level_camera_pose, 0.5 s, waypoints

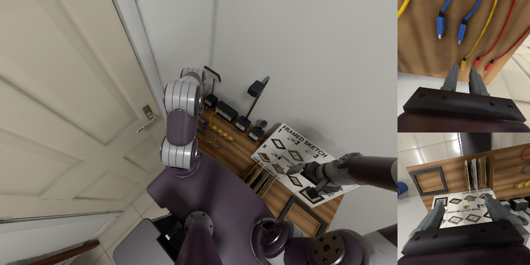R 404 595 82, 0 100 0, -74 0 67, 94. L -53 875 508, -19 97 17, -68 0 -74, 28. Base. Camera 927, 0 90 44, 100 0 0
R601649270500600500426500567094 L487719377481597517432500426028 B500500500

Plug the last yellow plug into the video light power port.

R601649271 L485727378481597518432500427024
